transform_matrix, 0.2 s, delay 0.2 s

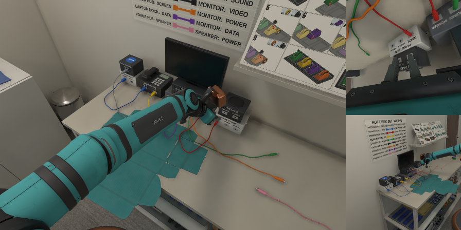R 785 10 944, 70 -28 -66, 38 92 1, 23. Camera 226 -213 1555, 53 43 -73, 65 -76 3
matrix: -0.607 0.384 0.696 0.785 0.263 0.923 -0.280 0.010 -0.750 0.013 -0.661 0.944; gripper: 0.023

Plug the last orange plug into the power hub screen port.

matrix: -0.430 0.751 0.502 0.774 0.492 0.661 -0.567 -0.101 -0.757 0.003 -0.653 0.926
